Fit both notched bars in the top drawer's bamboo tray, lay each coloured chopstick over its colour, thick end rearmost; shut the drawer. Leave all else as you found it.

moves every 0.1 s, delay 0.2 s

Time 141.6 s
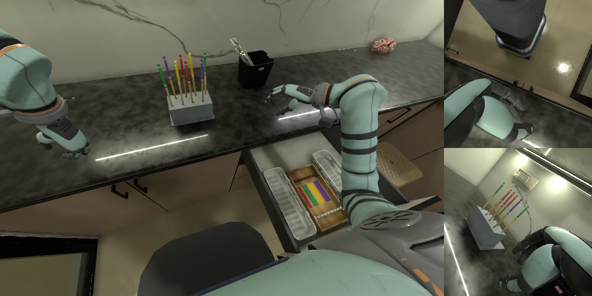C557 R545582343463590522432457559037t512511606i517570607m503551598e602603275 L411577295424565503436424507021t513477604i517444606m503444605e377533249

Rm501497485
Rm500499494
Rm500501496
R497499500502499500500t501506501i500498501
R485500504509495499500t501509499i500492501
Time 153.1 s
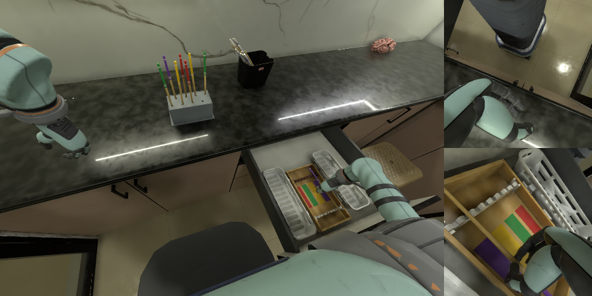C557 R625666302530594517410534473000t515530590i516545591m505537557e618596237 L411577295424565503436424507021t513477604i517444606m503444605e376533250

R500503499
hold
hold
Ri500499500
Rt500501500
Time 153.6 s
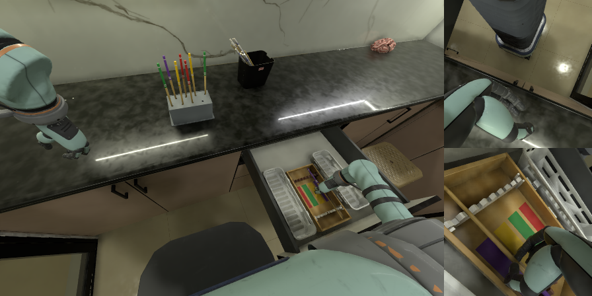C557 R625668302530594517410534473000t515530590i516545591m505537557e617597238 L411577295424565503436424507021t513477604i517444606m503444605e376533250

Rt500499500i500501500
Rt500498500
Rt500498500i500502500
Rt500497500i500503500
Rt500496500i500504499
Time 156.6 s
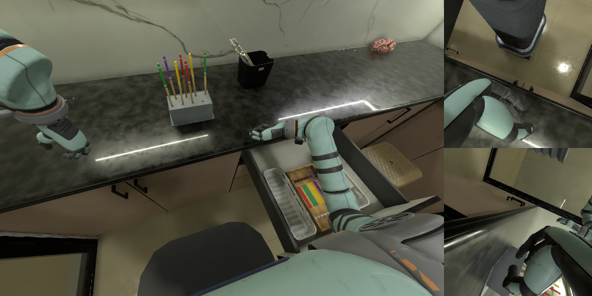C557 R533609344448542574419503441006t515526590i515553592m505537562e595613262 L411577295424565503436424507021t513477604i517444606m503444605e377533250

R451476530511492511500e456499537
R451479533510493511500e454494538
R454481537510494510500e454488538
R460484537509494509500
R468488532507495508500
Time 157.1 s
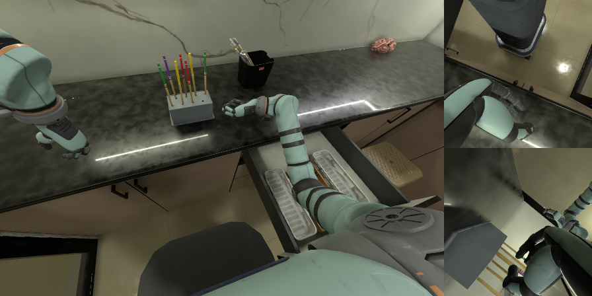C557 R503595365429512569430500429006t515526590i515553592m505537562e568612287 L411577295424565503436424507021t513477604i517444606m503444605e377533249

R478492524505497505500
R486495517504499503500
R494497508502500502500
hold
R500498499
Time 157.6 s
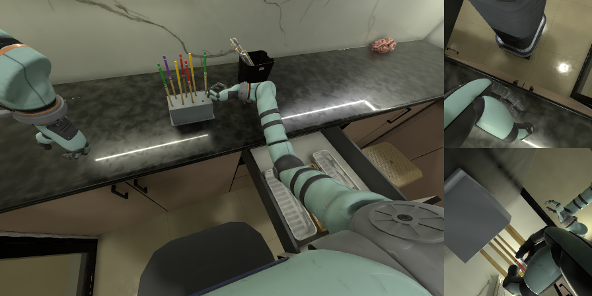C557 R492591377424500565435500424006t515526590i515553592m505537562e557604297 L411577295424565503436424507021t513477604i517444606m503444605e377533249

hold
R499499501t500499500i500502500
R495499507
R491498512
R490498511
R491498508499500500500
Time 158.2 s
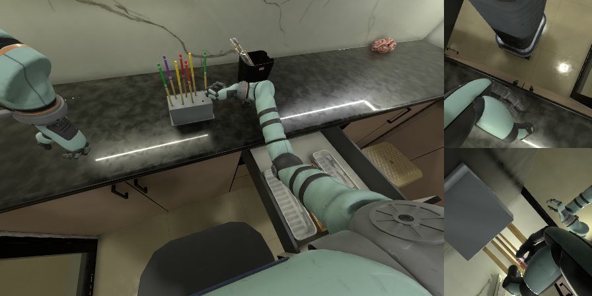C557 R490591379424499565435499424007t515525590i515554592m505537562e555603299 L411577295424565503436424507021t513477604i517444606m503444605e377533249

R493498505
R495498503
R498498501
R500498500
hold
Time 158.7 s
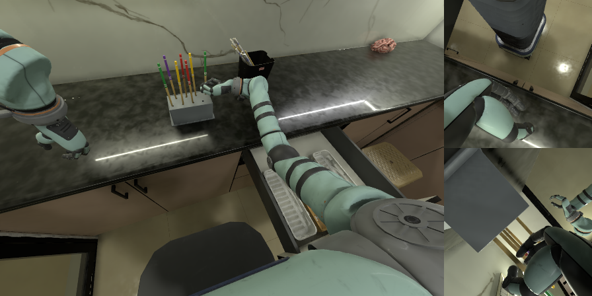C557 R486591383424500565435499424008t515525590i515554592m505537562e551598303 L411577295424565503436424507021t513477604i517444606m503444605e377533249

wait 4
R501498498
hold
hold
hold
R501498498
R502498498
hold
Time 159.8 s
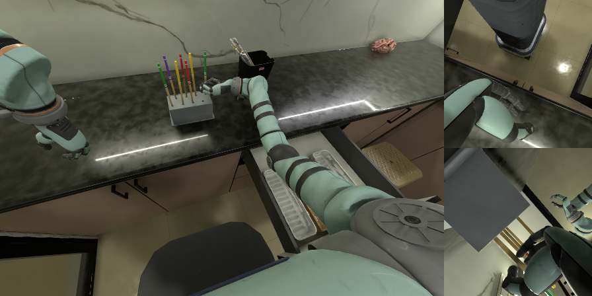C557 R486591384424500565435499424008t515525590i515554592m505537562e551598303 L411577295424565503436424507021t513477604i517444606m503444605e377533249

hold
hold
Rt500505500i500495500
hold
Ri500495500
Ri501495500
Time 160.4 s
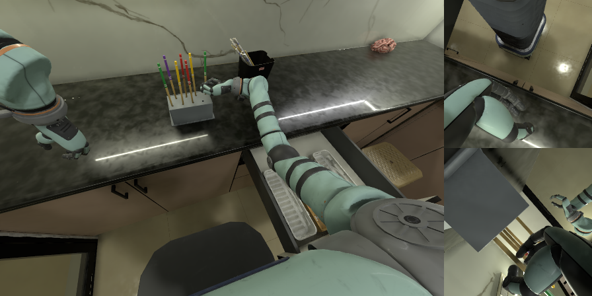C557 R486591383424500565435499424003t515528590i515551592m505537562e551598303 L411577295424565503436424507021t513477604i517444606m503444605e377533249

Rt500501500i501495500
Rt500502500i501495500
Rt500503500i500500499
Rt500500499i500498499
Rt500502498i500496497m500500499
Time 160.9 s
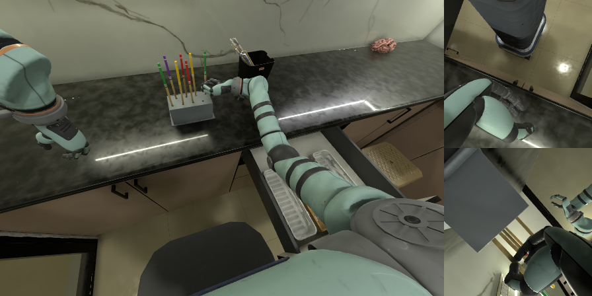C557 R486591383424500565435499424000t515530591i516546593m505537562e551598303 L411577295424565503436424507021t513477604i517444606m503444605e377533249

Rm500500497
Ri501496498
Rm500500497
Rm500500497
Ri500497499
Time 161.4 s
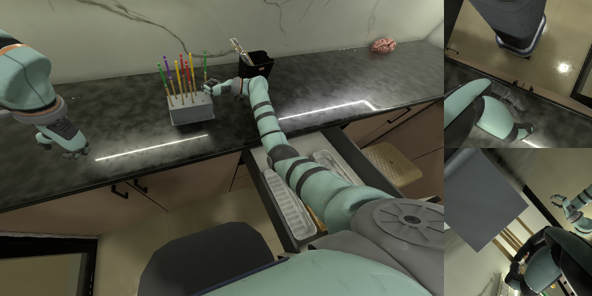C557 R486591383424500565435499424000t515531590i516546591m506537559e551598303 L411577295424565503436424507021t513477604i517444606m503444605e377533249

Rm500500498
hold
Rt500501499i500498499
Rt500501500i500500499m500500501
Rt500499500i500501500
Rt500498500i500502500
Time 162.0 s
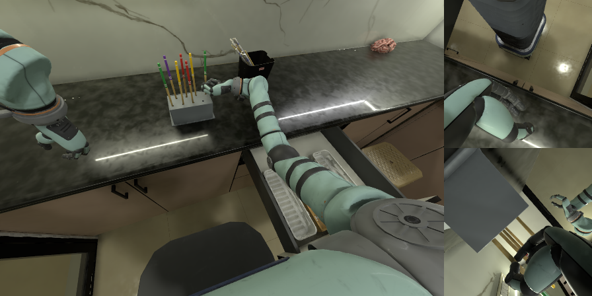C557 R486591383424500565435499424000t515531590i516546592m506537556e551598303 L411577295424565503436424507021t513477604i517444606m503444605e377533249

Rt500497500i500502500
Rt500497500i500503500
Rt500496500i499506499m500500502
Ri499505500m500500503
Rt500498501m500500504
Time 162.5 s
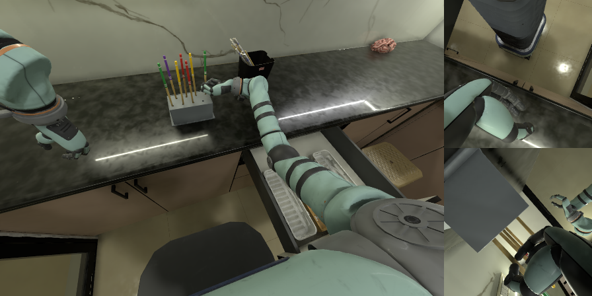C557 R486591383424500565435499424002t515528590i516548592m506537557e551598303 L411577295424565503436424507021t513477604i517444606m503444605e377533249

hold
hold
Rm500500501
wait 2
R500498500
R499498501
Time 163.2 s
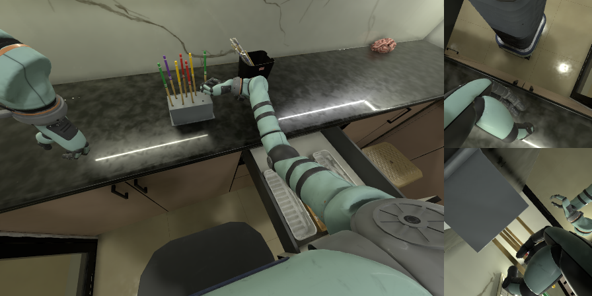C557 R486591383424500565435499424008t515525591i515553592m506537562e551598303 L411577295424565503436424507021t513477604i517444606m503444605e377533249

R499498500
hold
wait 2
Rt500505500i501495500
hold
Ri501495500
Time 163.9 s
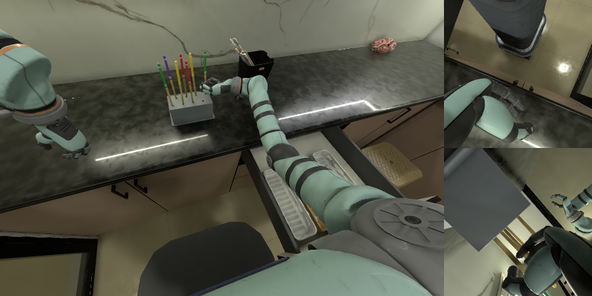C557 R485591384424500565435499424007t515525591i515553592m506537562e551598303 L411577295424565503436424507021t513477604i517444606m503444605e377533249

Rt500503500i500495500
Ri500495500
Rt500500499i500499500
Ri500498498
Rt501501498i501497497m500500498
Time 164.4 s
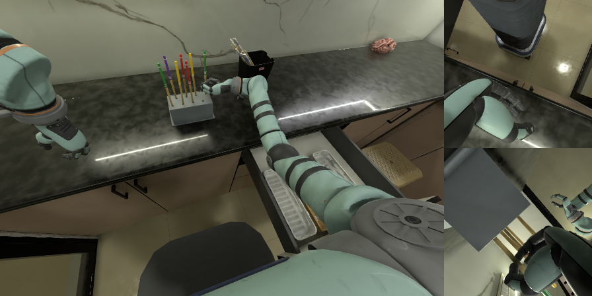C557 R485591384424500565435499424000t515530591i515547593m506537562e551598303 L411577295424565503436424507021t513477604i517444606m503444605e377533249

Rt501503499i501496498m500500497
Rt500503499
Rm500500497
R501496499t500502499
R501490498i500498499m500500498
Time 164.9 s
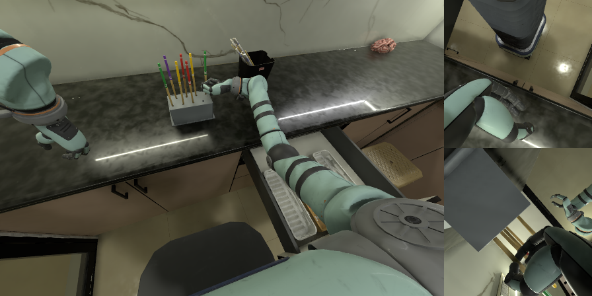C557 R485591384424500565435499424000t515530590i516546591m506537559e551598304 L411577295424565503436424507021t513477604i517444606m503444605e377533249

R501478497
R502464497
R502456497t500501500
R500455497
R499461498m500500501
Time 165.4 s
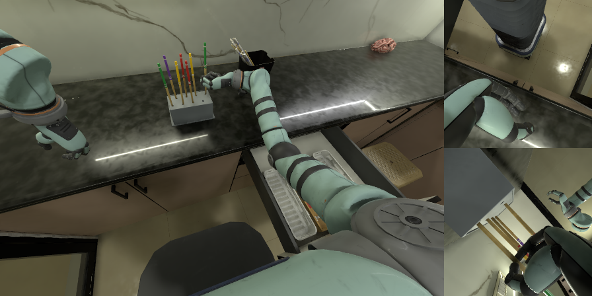C557 R486579383424500565435499424000t515530590i516546592m506537557e553595306 L411577295424565503436424507021t513477604i517444606m503444605e377533249

R500472499t500502499
R500483499
R501493498
R501497498501500501500
hold
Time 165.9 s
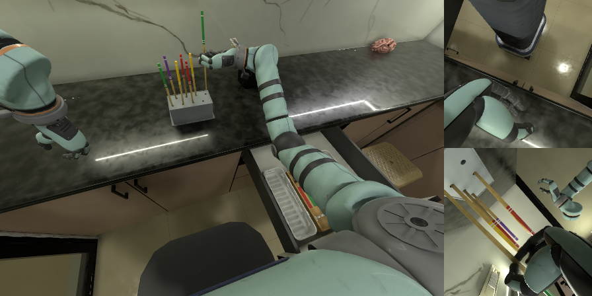C557 R485565383424500565435499424000t515530590i516546592m506537558e553590309 L411577295424565503436424507021t513477604i517444606m503444605e377533249

hold
R522501482497500497500
R543505465494500493500
R550510460494500492500
R549515461493500492500
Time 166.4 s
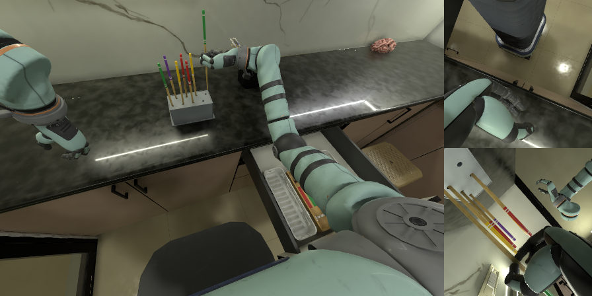C557 R492565378425504566434499425000t515530590i516546592m506537558e563595305 L411577294424565503435424507021t513477604i517444606m503444605e377533249

R546520463492500491500
R543523465492500490500
R542526466491500490500e541505471
R543529465490500489500e539503467
R543531465490501489500
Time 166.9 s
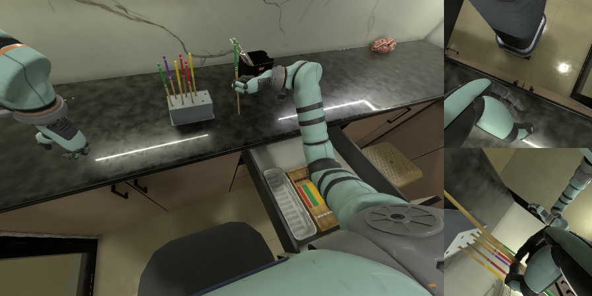C557 R518577357429526565432500426000t515530590i516546592m506537558e588602290 L411577295424565503436424507021t513477604i517444606m503444605e377533249

R542532465490502489500
R541533467490503489500
R541535469489504489500
R541537469488505489500
R540537470488505489500
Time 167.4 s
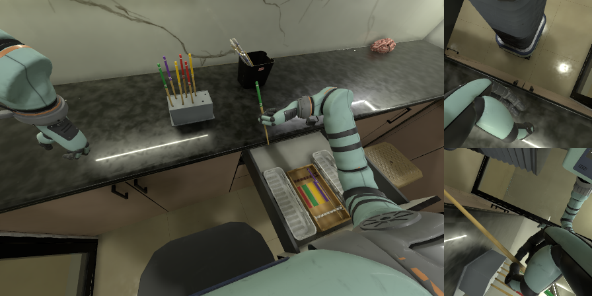C557 R541596339440551562428500430000t515530590i516546592m506537558e608601268 L411577295424565503436424507021t513477604i517444606m503444605e376533249

R539538470487506490500
R539539470486507490500e512494464
R539539471486507489500
R538538473485508489500
R538537475485509490500
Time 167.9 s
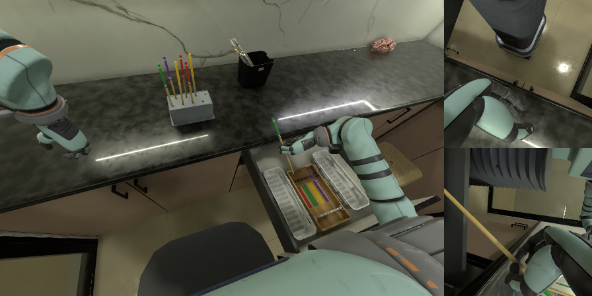C557 R562616324457572554421499439000t515530590i516546592m506537558e615598250 L411577295424565503436424507021t513477604i517444606m503444605e376533250

R538537476485509490500
R540538477484509490500
R542538478483509491500
R542537479483509492500e503496497
R542534481484509492500
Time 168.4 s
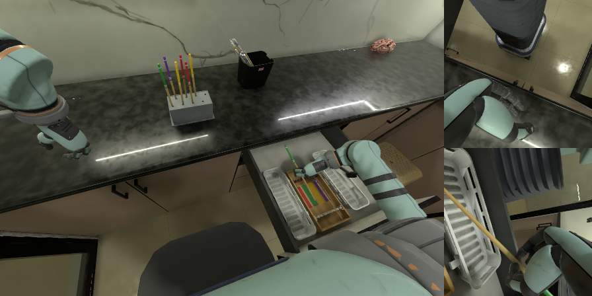C557 R584638310479591536412498453000t515530590i516546592m506537558e620593237 L411577295424565503436424507021t513477604i517444606m503444605e376533250

R538529485486508492500
R534523489488507493500
R526515493491505495500
R517508496494503497500
R508503498
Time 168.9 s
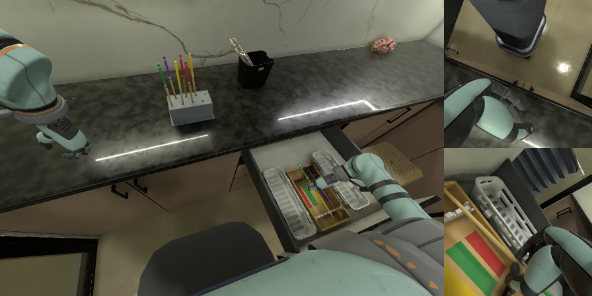C557 R608657300496600508405499469000t515530590i516546592m506537558e621591240 L411577295424565503436424507021t513477604i517444606m503444605e376533250

hold
R499498499500500498500
hold
hold
hold
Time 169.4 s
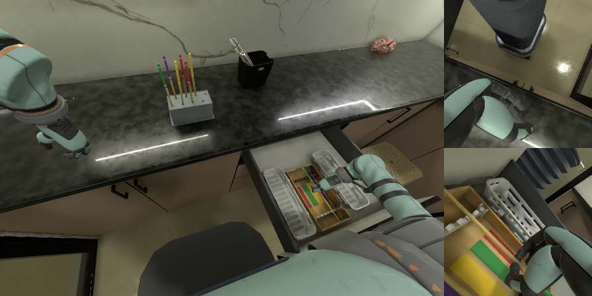C557 R611659299499600504404500471000t515530590i516546592m506537558e622591241 L411577295424565503436424507021t513477604i517444606m503444605e376533250

hold
hold
R499499500
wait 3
R499508499500501500500
R499518499501502500500
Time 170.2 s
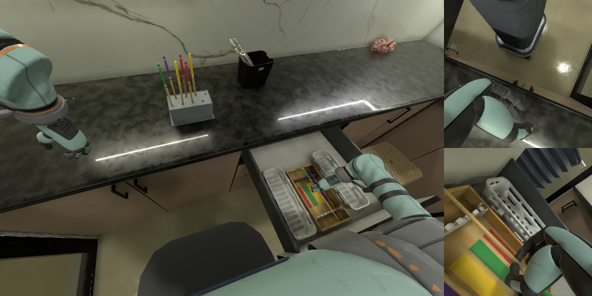C557 R611659299499600504404500471000t515530590i516546592m506537558e621591241 L411577295424565503436424507021t513477604i517444606m503444605e376533250

R499516499
R499510499
R500508499500500500500
R500507499
R500503499
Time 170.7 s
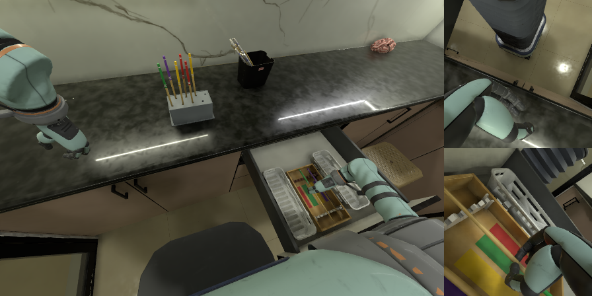C557 R611666299499600505404500472000t515530590i516546592m506537558e618595242 L411577295424565503436424507021t513477604i517444606m503444605e376533250

hold
hold
Rt500501500
Ri500499500
Rt500499500i500501500
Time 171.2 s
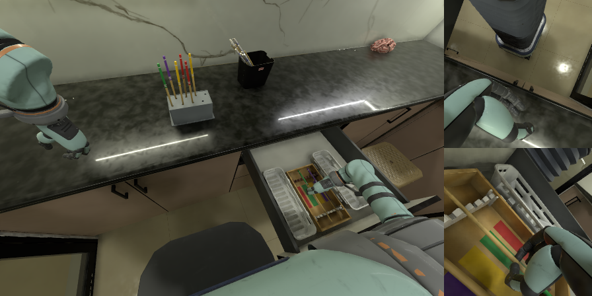C557 R611668299499600505404500472000t515530590i516546591m506537558e618596243 L411577295424565503436424507021t513477604i517444606m503444605e376533250

Rt500499500i500502500
Rt500498500i500502500
Rt500497500i500503500
Rt500497500i499505500m500500501
Rt500499500m500500503
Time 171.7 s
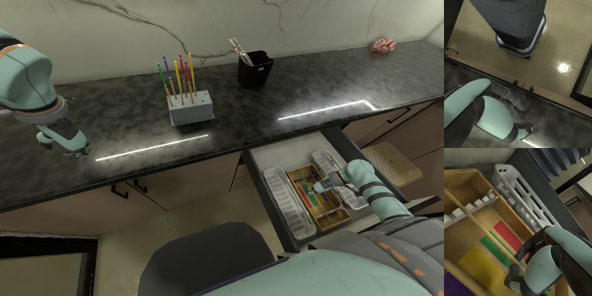C557 R611668299499600505404500472002t514528591i516548592m506537558e618596243 L411577295424565503436424507021t513477604i517444606m503444605e376533250

hold
Rm499500503
R500496499
R499485499
R496473500501500500500m500500501
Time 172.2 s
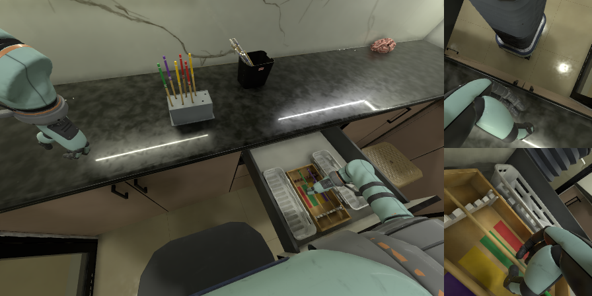C557 R611668299499600505404500472005t514526591i515552592m505536561e618596243 L411577295424565503436424507021t513477604i517444606m503444605e376533250

R481466505504499502500
R463465511507498504500e502497492
R454466515511496505500
R451468517515495507500
R451469519517494509500
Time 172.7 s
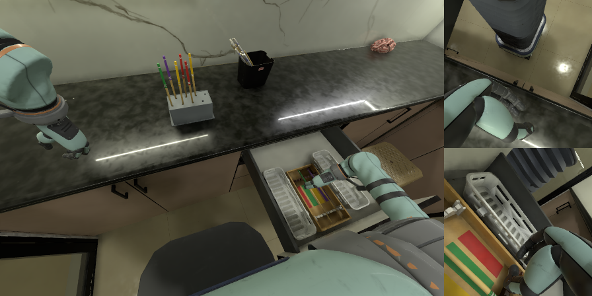C557 R597651304495599515405500469005t514527591i515553592m505536562e621592238 L411577295424565503436424507021t513477604i517444606m503444605e376533250

R451470519517494509500
R451470519517494509500
R451471519518493509500e482522508
R451471521518493509500e479524513
R451471522517493510500e478522519
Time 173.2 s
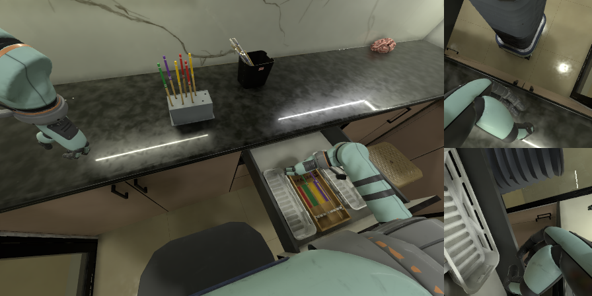C557 R570636316477587544409497458005t514527591i515553592m505536562e614600239 L411577295424565503436424507021t513477604i517444606m503444605e376533250

R451471521517493510500e477521522
R451470520517493509500e475520523
R452471521516493510500
R452472522515493510500
R452473522515493510500
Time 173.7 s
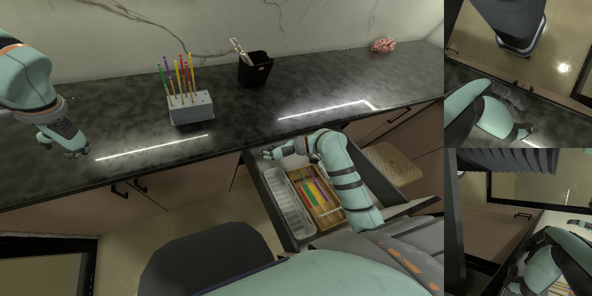C557 R545621327459567562416498446005t514527591i515553592m505536562e605609248 L411577295424565503436424507021t513477604i517444606m503444605e377533250

R452473522515493510500
R452473523514494510500e460512531
R452474524513494511500e457509531
R453475525513494511500e457504531
R454476526512494511500e456500530
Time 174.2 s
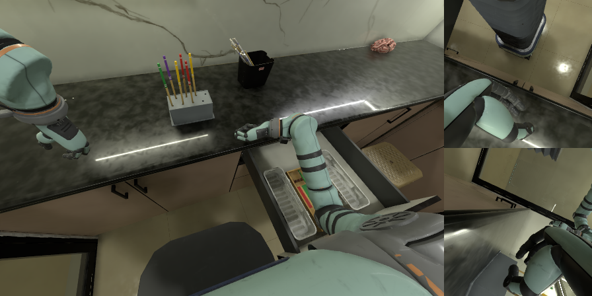C557 R518606341440539570424498435005t514527591i515553592m505536562e587616265 L411577295424565503436424507021t513477604i517444606m503444605e377533249

R453478528512494511500e453497529
R452480529512495511500
R457485527510496510500
R465489523508497508500e475487523
R475492517505499505500e486488518
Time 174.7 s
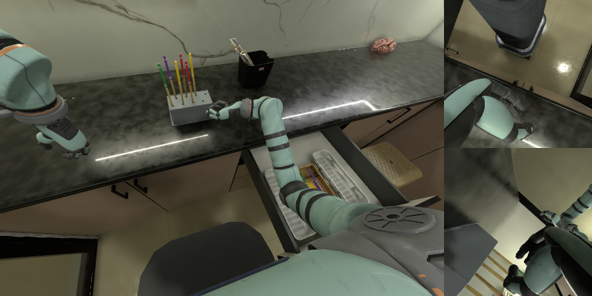C557 R489593358426508567433499426005t514527591i515553592m505536562e559614284 L411577295424565503436424507021t513477604i517444606m503444605e377533249

R485495511503500503500
R493497505
hold
hold
hold
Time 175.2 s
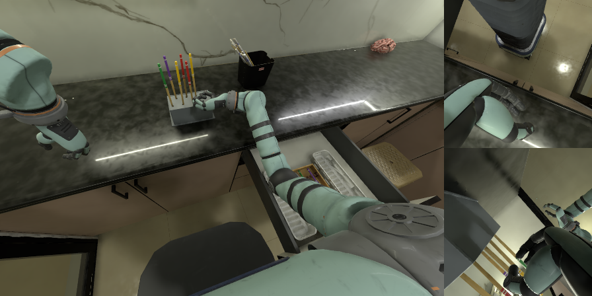C557 R481591364424500566434499424005t514527591i515553592m505536562e554611289 L411577295424565503436424507021t513477604i517444606m503444605e377533249

hold
hold
R502499499
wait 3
R493498503501500499500t500498500i500502500e499494508
R485498508502499498500e498490514
R485499509e495490513
